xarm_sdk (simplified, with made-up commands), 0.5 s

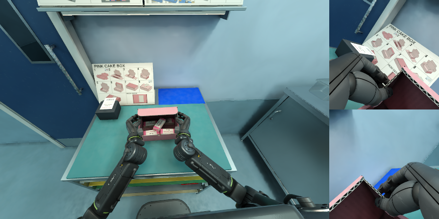R 508 -106 1009, 87 45 -19, 46 -88 6, 2, tips 14 37 103, 19 52 108, 3 51 108, -10 46 103, -23 40 91. L 509 90 1011, 86 -47 -20, -49 -87 -5, 3, tips 13 -38 103, 17 -53 107, 2 -53 108, -10 -47 103, -23 -40 92. Base. Head -5 46. Camera 128 -8 1452, 69 -6 -72, -9 -100 0
right.set_servo_cartesian([507.8, -106.3, 1008.9, 163.3, -78.7, 44.1])
right.set_gripper_position(24)
right.move_thumb(13.8, 36.6, 103.2)
right.move_index(19.2, 52.0, 107.8)
right.move_middle(3.2, 51.1, 107.6)
right.move_ring(-10.2, 46.0, 103.1)
right.move_little(-23.3, 40.2, 91.3)
left.set_servo_cartesian([509.1, 90.1, 1011.1, -164.9, -78.3, -43.9])
left.set_gripper_position(27)
left.move_thumb(13.4, -37.7, 103.1)
left.move_index(16.8, -53.3, 107.4)
left.move_middle(1.9, -52.5, 107.9)
left.move_ring(-10.4, -47.1, 103.0)
left.move_little(-23.2, -40.4, 91.7)
base.move(0.0, 0.0, 0.0)
head.move(-5.1, 46.1)

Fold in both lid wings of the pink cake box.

right.set_servo_cartesian([513.3, -97.8, 1006.6, 170.4, -77.7, 37.5])
right.set_gripper_position(0)
right.move_thumb(14.1, 46.6, 99.4)
right.move_index(16.6, 34.5, 101.8)
right.move_middle(3.5, 39.5, 103.7)
right.move_ring(-10.2, 42.0, 101.1)
right.move_little(-23.4, 40.2, 91.3)
left.set_servo_cartesian([511.3, 84.2, 1008.1, -171.4, -77.6, -36.5])
left.set_gripper_position(4)
left.move_thumb(13.8, -47.6, 98.9)
left.move_index(17.1, -35.8, 101.8)
left.move_middle(4.0, -40.1, 103.0)
left.move_ring(-10.4, -43.9, 101.3)
left.move_little(-23.1, -40.3, 91.7)
head.move(-5.3, 46.0)
